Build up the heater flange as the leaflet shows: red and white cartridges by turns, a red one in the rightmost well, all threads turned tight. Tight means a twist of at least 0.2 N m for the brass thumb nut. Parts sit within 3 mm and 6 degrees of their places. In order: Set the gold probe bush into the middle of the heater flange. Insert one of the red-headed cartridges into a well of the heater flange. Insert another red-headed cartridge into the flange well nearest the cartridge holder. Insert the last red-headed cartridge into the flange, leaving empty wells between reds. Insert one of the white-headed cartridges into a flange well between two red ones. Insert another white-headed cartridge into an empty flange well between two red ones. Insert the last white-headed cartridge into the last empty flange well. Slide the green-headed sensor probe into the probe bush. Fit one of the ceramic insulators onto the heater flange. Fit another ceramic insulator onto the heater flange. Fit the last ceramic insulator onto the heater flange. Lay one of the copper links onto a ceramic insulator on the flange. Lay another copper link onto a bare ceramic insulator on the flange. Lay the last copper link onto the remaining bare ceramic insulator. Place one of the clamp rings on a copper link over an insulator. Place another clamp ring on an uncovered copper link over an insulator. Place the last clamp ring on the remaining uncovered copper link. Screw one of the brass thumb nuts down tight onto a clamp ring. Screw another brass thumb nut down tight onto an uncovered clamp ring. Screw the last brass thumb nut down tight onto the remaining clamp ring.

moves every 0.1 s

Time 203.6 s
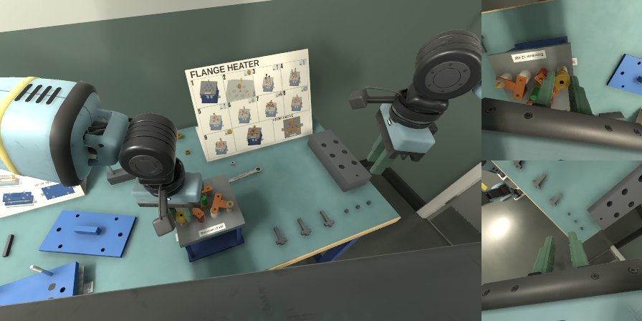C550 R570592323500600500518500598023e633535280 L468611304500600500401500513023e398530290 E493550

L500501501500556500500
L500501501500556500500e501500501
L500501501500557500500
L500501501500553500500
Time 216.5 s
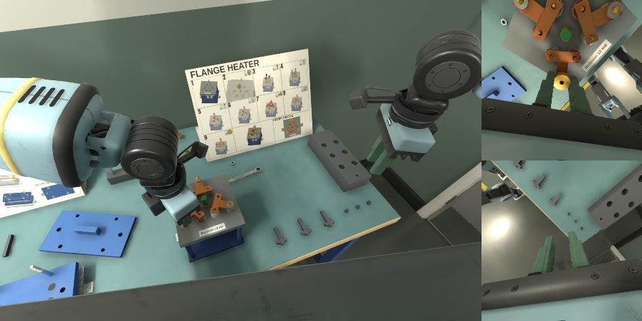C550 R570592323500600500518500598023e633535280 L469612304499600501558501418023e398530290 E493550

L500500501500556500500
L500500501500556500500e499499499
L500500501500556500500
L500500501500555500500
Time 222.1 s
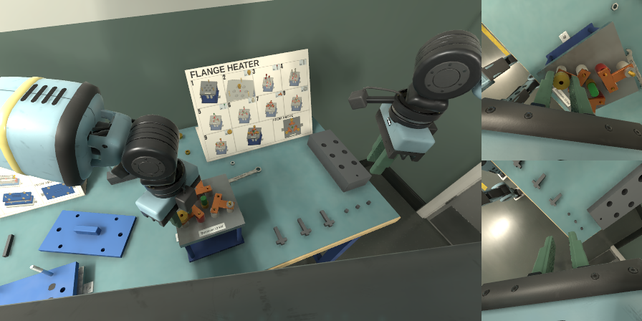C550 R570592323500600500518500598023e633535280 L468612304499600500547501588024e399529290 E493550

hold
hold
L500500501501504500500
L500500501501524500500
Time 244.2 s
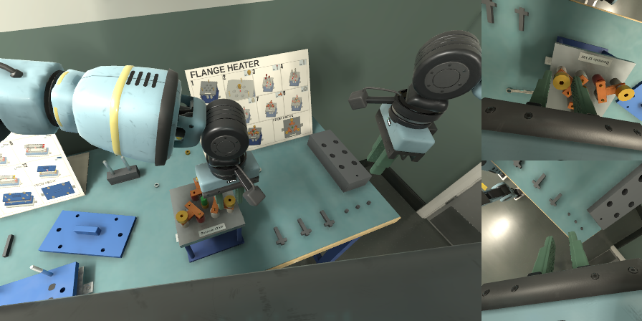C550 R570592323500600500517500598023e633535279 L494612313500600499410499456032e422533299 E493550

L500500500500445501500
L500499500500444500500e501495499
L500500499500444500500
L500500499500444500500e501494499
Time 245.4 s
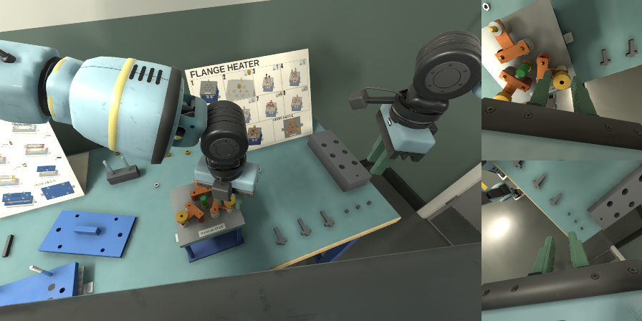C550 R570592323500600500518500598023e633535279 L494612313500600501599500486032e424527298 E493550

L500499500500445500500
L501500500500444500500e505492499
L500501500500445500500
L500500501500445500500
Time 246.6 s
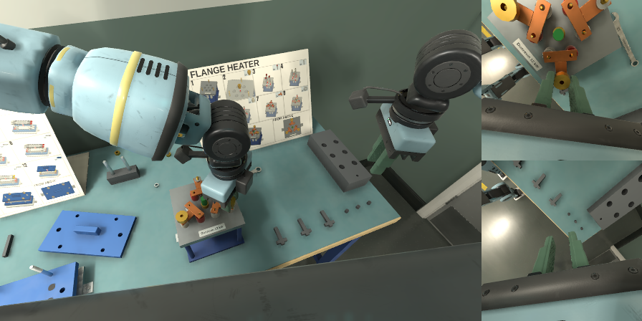C550 R570592323500600500518500598023e633535280 L494612313499600501546500589023e427522298 E493550

hold
L500500500500504500500
L500500500500523500500
L500500500500544500500e495504500
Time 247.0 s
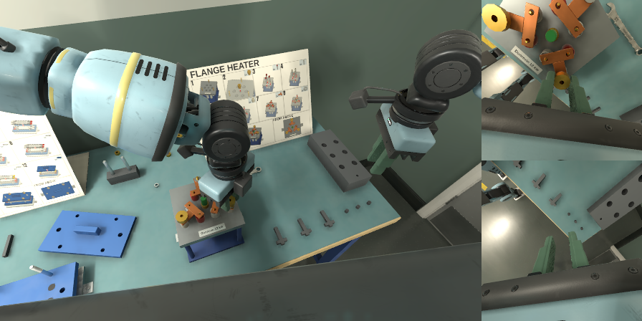C550 R570592323500600500518500598023e633535280 L494612313499600501566500575023e427523298 E493550

L500500500500554500500
L500500499500556500500e495506501
L500500500500556500500
L500500499500556500500e496506501
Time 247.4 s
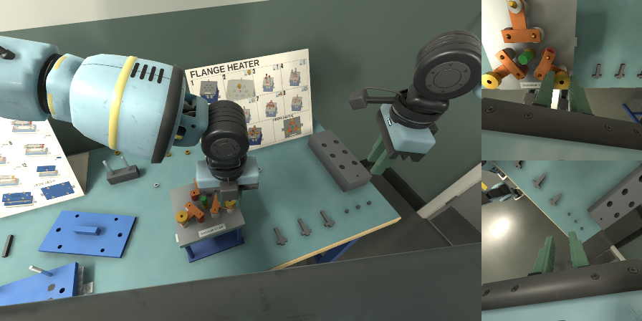C550 R570592323500600500518500598023e633535279 L494612313500600501599500511023e425525298 E493550

L500500499500555500500
L500500499499556500500e497506500
L500500499499556500500
L500500499500556500500e497505500
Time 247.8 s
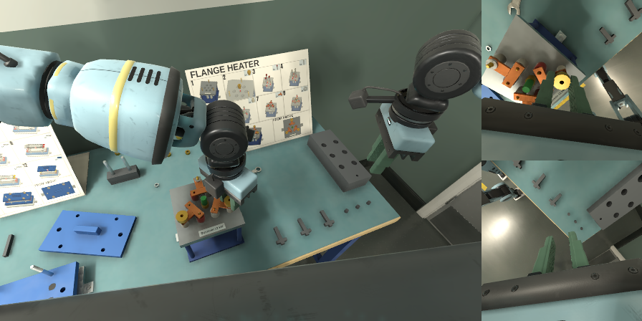C550 R570592323500600500518500598023e633535280 L494612313500600501567500426023e423529299 E493550

L500500500500556500500
L500500500499556500500e498505501
L500500500499556500500
L500500500500556500500
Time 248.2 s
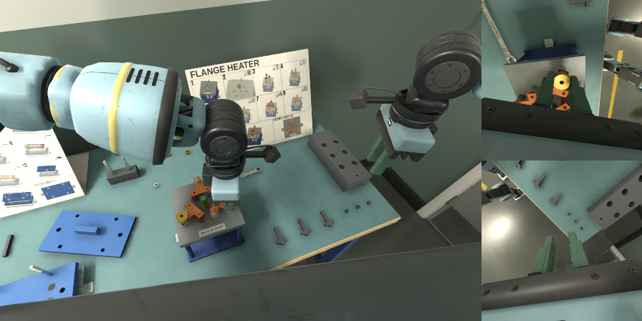C550 R570592323500600500518500598023e633535280 L494612313500600500489500401023e422531299 E493550

L500500500500556500500e500504500
L500500499500556500500
L500500500500556500500e501502500
L500500500500555500500
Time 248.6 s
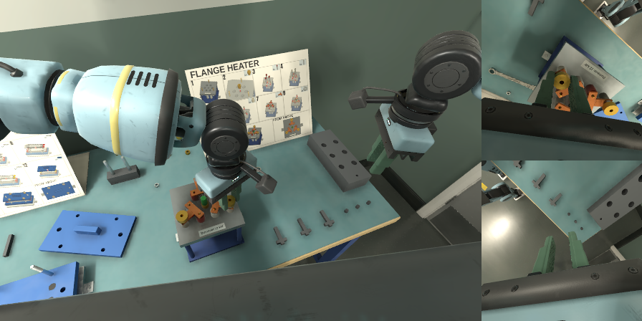C550 R570592323500600500518500598023e632535280 L494612313500600499418499442023e422533299 E493550

L500500500500556500500
L500500499500556500500e501502501
L500500499500556500500
L500500499500555500500
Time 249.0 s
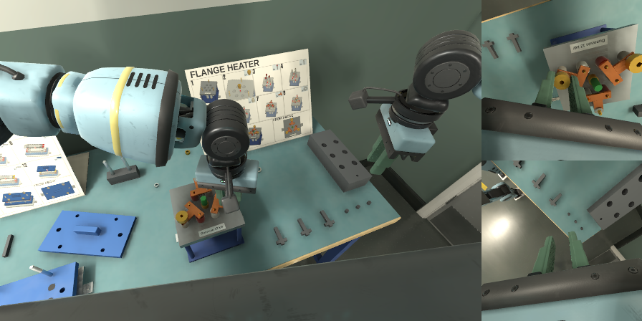C550 R570592323500600500518500598023e632535279 L494612313499600500403499523023e422534299 E493550

L500500499500555500500e501502500
L500500499500556500500
L500500499500556500500
L500500499500552500500e501501500
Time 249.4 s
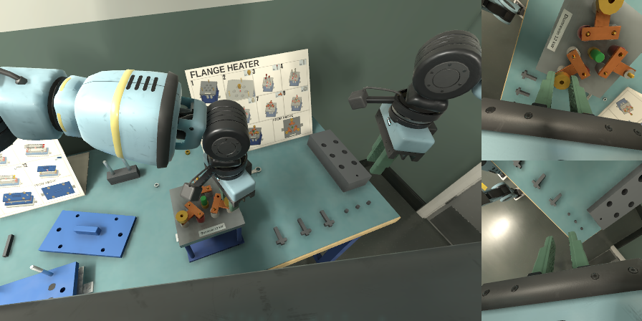C550 R570592323500600500518500598023e632535280 L494612313499600500452499588023e421536299 E493550

L500500499500532500500
L500500499500512500500
hold
hold
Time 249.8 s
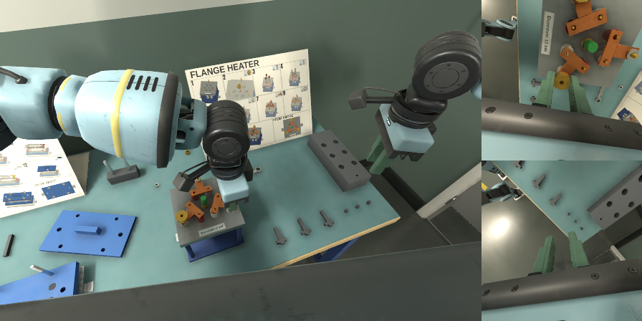C550 R570592323500600500518500598023e632535280 L494612313499600500470499595023e422536299 E493550

L500500499500499500510
L500500499500499500509
hold
hold
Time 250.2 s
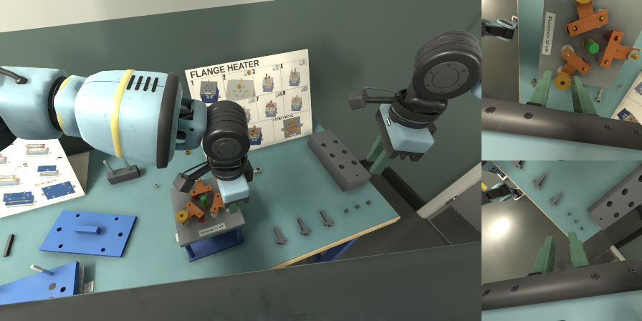C550 R570592323500600500518500598023e632535280 L494612313499600500469499595032e422536300 E493550

L500500501500496500500
L500500501500477500500
L500500500500456500500e502498501
L500500500500446500500
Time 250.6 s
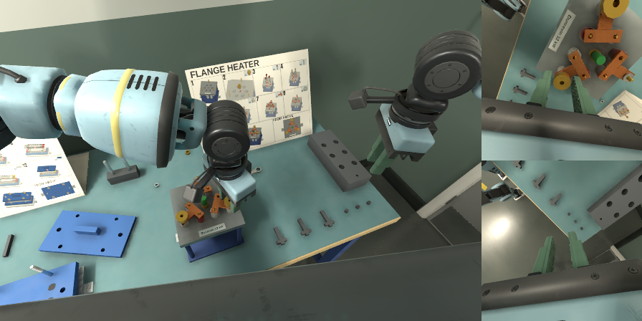C550 R570592323500600500518500598023e633535279 L494612313499600500431499573032e422535299 E493550

L500500500500444500500
L500499500500444500500e502496499
L500500500500445501500
L500500500500444501500e502495500
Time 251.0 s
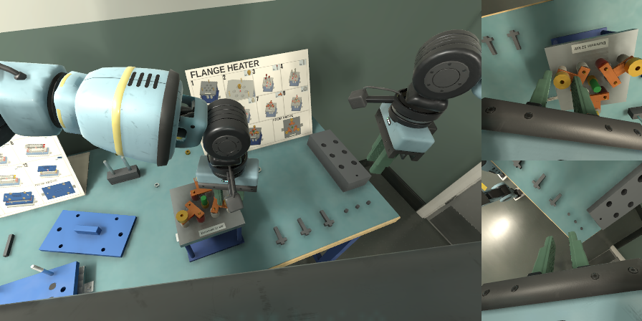C550 R570592323500600500518500598023e633535280 L494612313499600499400499497032e422534299 E493550

L499502500500444500500
L500500501500444500500
L500499500500444500500e500495499
L500500499500444500500
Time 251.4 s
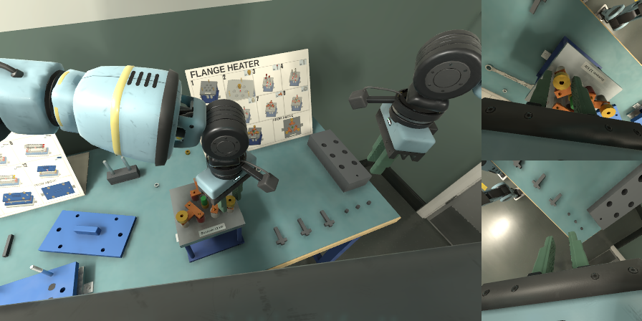C550 R570592323500600500518500598023e633535280 L494612313500600499429499430032e422533299 E493550

L500499500500444500500e501494499
L500500500500445500500
L500500500500445500500
L500501499500445500500e502495500
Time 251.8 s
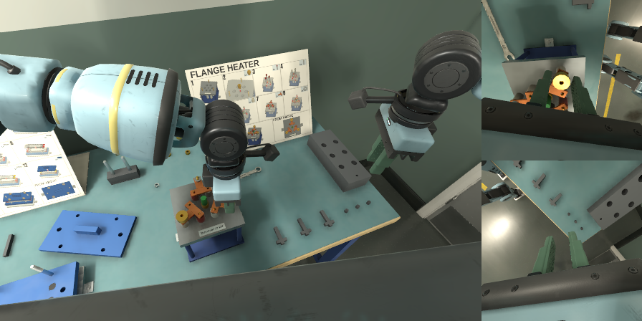C550 R570592323500600500517500598023e632535280 L494612313501600500515500401032e422532299 E493550

L500500500500444500500
L500499500500444500500e503493500
L500500500500444500500
L500500500500444500500
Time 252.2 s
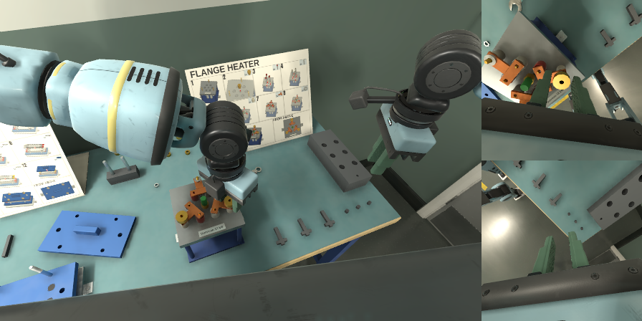C550 R570592323500600500518500598023e633535279 L494612312500600501585500447032e423528299 E493550

L500499500500445500500e504493499
L500500500500445500500
L500500500500444500500e505492499
L500501500500444500500
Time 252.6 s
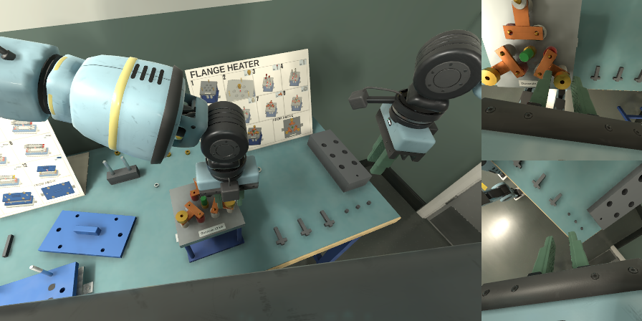C550 R570592323500600500518500598023e633535280 L494612313500600501596500527032e425526298 E493550

L501500501500444500500
L500500500500444500500e505492499
L500499500500448500500
L500499500500468500500
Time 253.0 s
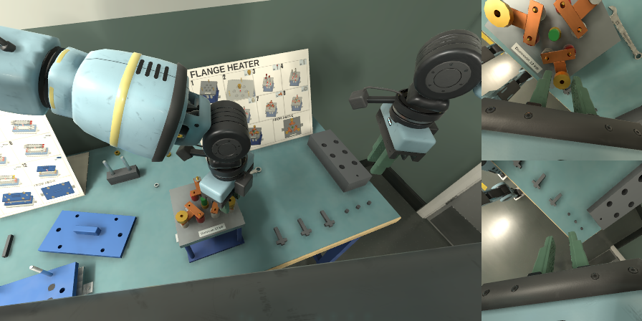C550 R570592323500600500518500598023e633535279 L494612313499600501549500587032e427522298 E493550

L500500500500489500500
hold
hold
L500500500500501500468
hold
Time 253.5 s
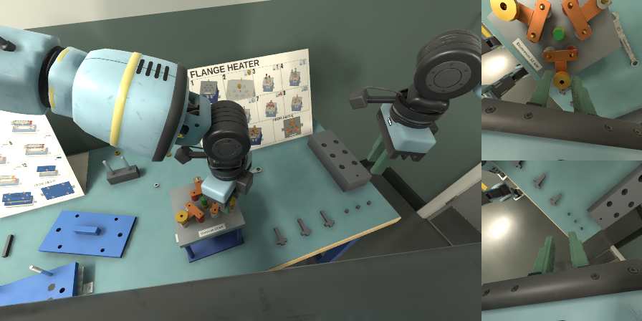C550 R570592323500600500518500598023e633535279 L494612313499600501546500589031e427522298 E493550

hold
hold
L500500500500504500500
L500500500500523500500
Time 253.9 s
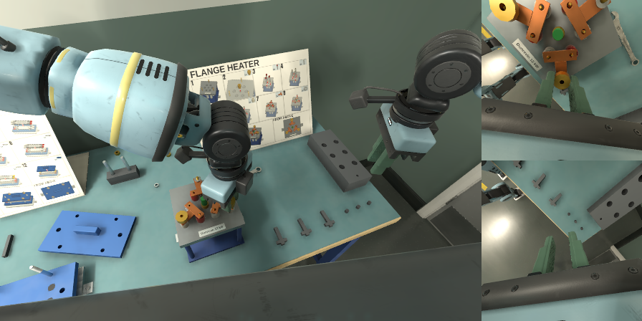C550 R570592323500600500518500598023e633535279 L494612313499600501548500588023e427522298 E493550

L500500500500544500500e496504500
L500500500500553500500
L500500500500555500500e496507501
L500500500500556500500
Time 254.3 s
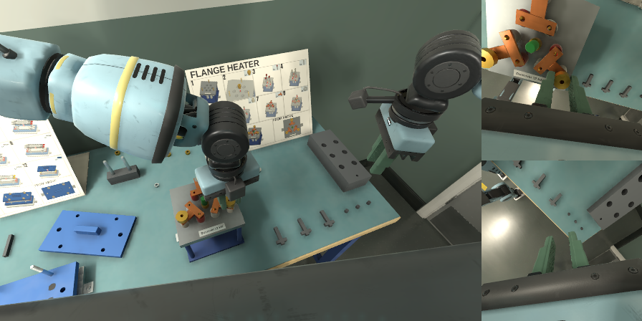C550 R570592323500600500518500598023e633535280 L494612313500600501595500533023e425525298 E493550

L500500500500556500500e496506501
L500500500500556500500
L500500500500556500500e497505500
L500500500500556500500
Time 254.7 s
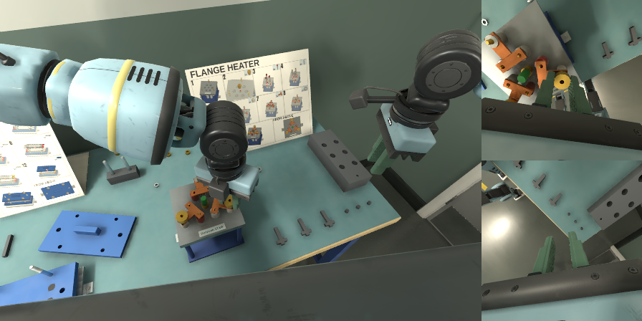C550 R570592323500600500518500598023e633535279 L494612313500600501587500450023e423528299 E493550

L500500500500556500500e498505500
L500500500500556500500
L500500500500556500500e499505501
L500500500500556500500
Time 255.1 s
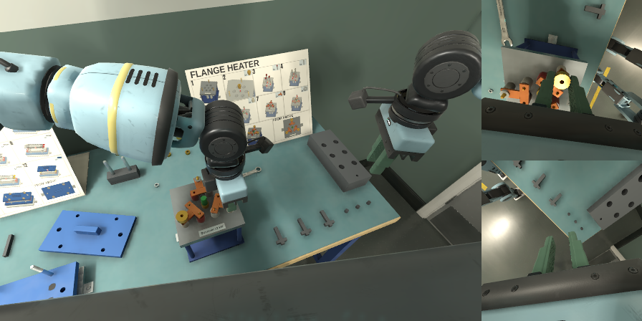C550 R570592323500600500517500598023e633535280 L494612313501600500520500402023e422531299 E493550

L501501500500556500500e500504501
L501500500500556500500
L501500499500556500500
L500500499500556500500e501503500
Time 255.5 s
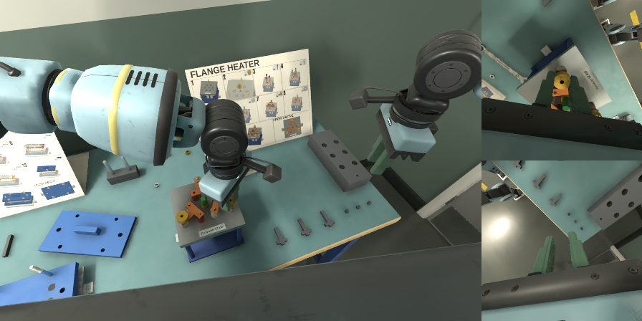C550 R570592323500600500518500598023e633535279 L494612313500600499441500420023e422533299 E493550

L500501499500556500500
L500501499500556500500
L500501499500556500500e502502501
L500501499500556500500
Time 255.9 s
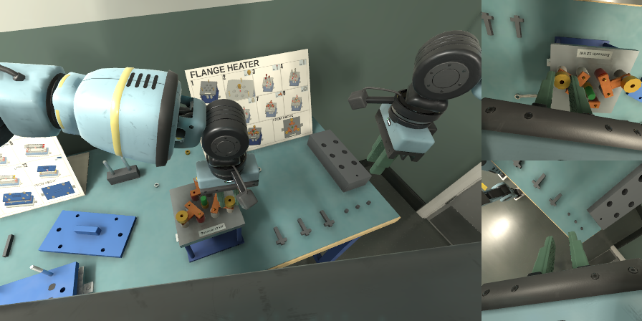C550 R570592323500600500517500598023e633535280 L494612313499600499400499492023e422534299 E493550

L500501499500556500500
L500501499500557500500e501502500
L500501499500556500500
L500501499500555500500
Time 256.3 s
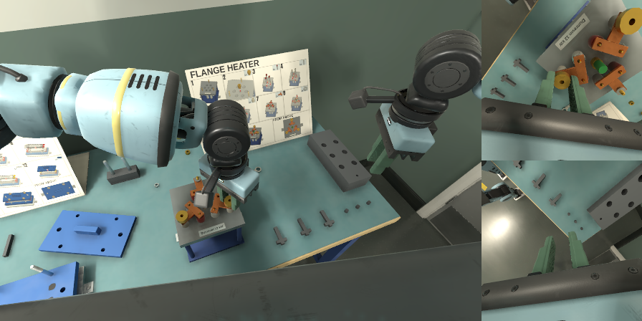C550 R570592323500600500518500598023e632535280 L494612313499600500428499569023e422535299 E493550

L500501499500552500500e500501500
L500501499500533500500
hold
hold
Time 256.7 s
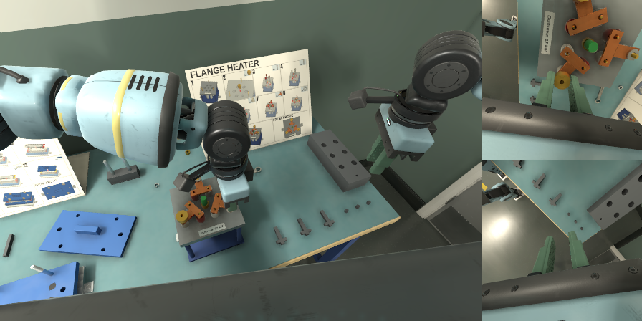C550 R570592323500600500518500598023e632535280 L494612313499600500470499595023e422536299 E493550

hold
L500501499500500500510
L500501499500500500509
L500500500
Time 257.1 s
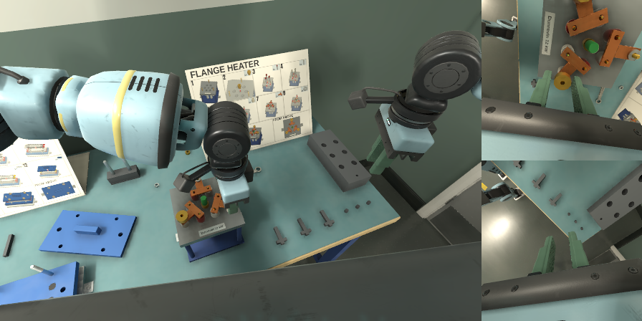C550 R570592323500600500518500598023e632535280 L494613313499600500470499595032e422536300 E493550

hold
L500499501500487500500
L500500500500465500500
L500500500500449500500e500498500
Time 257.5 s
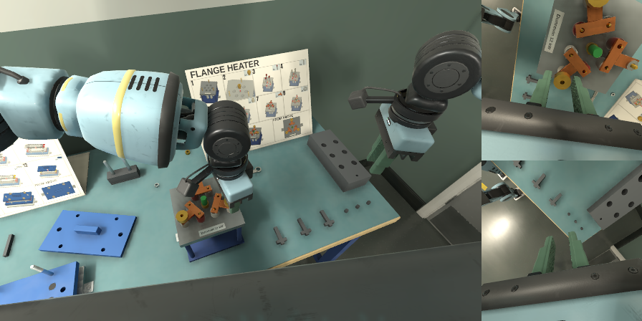C550 R570592323500600500517500598023e632535280 L494612313499600500456499590032e422536299 E493550

L499500500500445500500
L500500500500444500500
L500500500500444500500e501496500
L500500500500444501500
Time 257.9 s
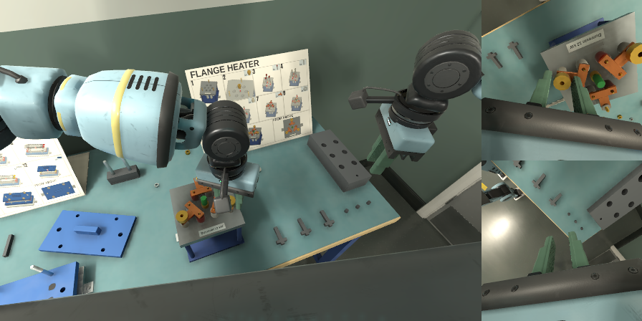C550 R570592323500600500518500598023e633535280 L494612313499600499401499517032e422535299 E493550

L500500500500445501500
L500500500500444500500e500496500
L499500500500444500500
L499500500500445500500
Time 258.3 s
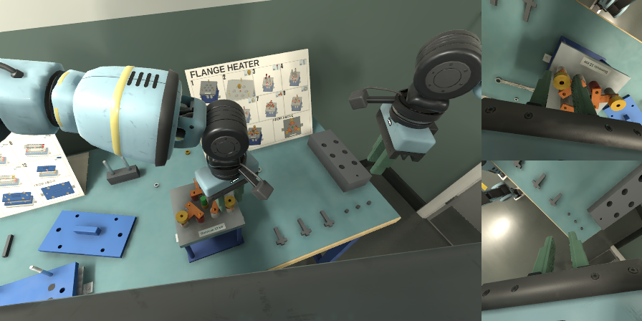C550 R570592323500600500518500598023e633535279 L494612313500600499416499446032e422533299 E493550

L500500500500445500500e501495499
L500500500500444500500
L501500500500444500500
L500501499500444500500e502495500
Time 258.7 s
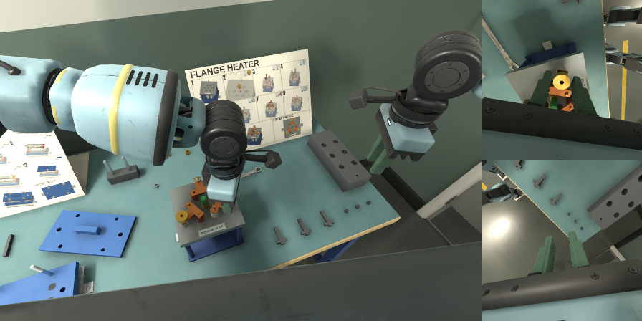C550 R570592323500600500518500598023e632535280 L494612313501600500494500400032e422532299 E493550

L500500499500444500500
L500499500500444500500
L500500500500444500500e503494499
L500500501500445500500
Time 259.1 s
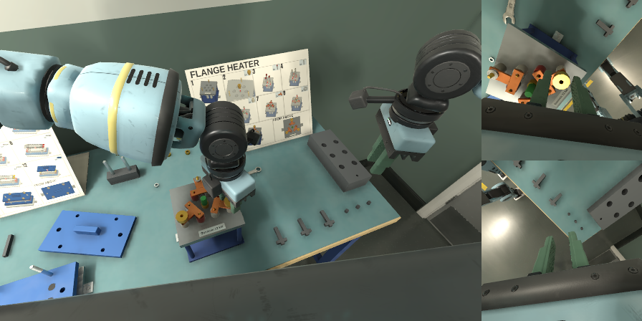C550 R570592323500600500518500598023e633535280 L494612313501600500571500430032e423529299 E493550

L500500500500444500500e503493499
L500501500500444500500
L500499500500444500500e504493500
L500500500500445500500
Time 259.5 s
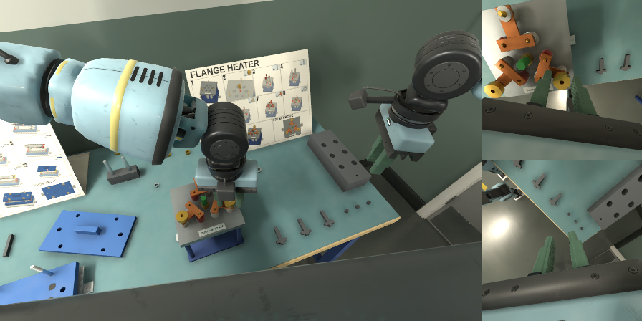C550 R570592323500600500517500598023e632535280 L494612313500600501600500496032e424527299 E493550

L501500500500444500500e504493499
L501499500500445500500
L500500500500444500500e504492499
L499501500500457500500
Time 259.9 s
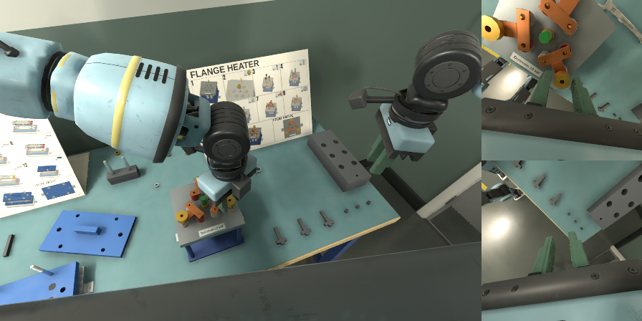C550 R570592323500600500517500598023e632535280 L494612313499600501561500579032e427524298 E493550

L500499501500479500500
L500499500
hold
hold
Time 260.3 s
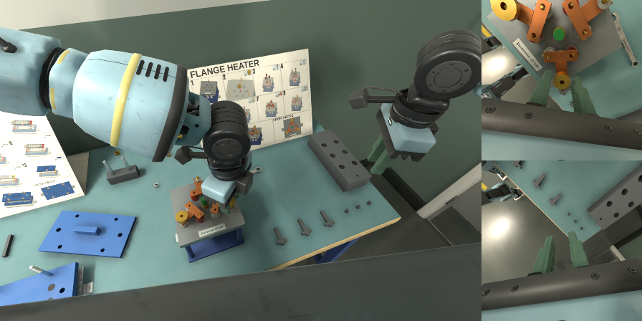C550 R570592323500600500518500598023e633535279 L494612313499600501545500589032e427523298 E493550

L500500500500501500468
hold
hold
hold
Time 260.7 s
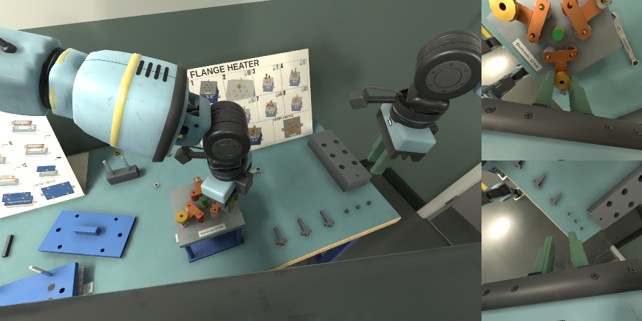C550 R570592323500600500518500598023e633535279 L494612313499600501546500589023e427523298 E493550

L500500500500512500500
L500500500500535500500e497504500
L500500500500551500500
L500500500500555500500e495506501
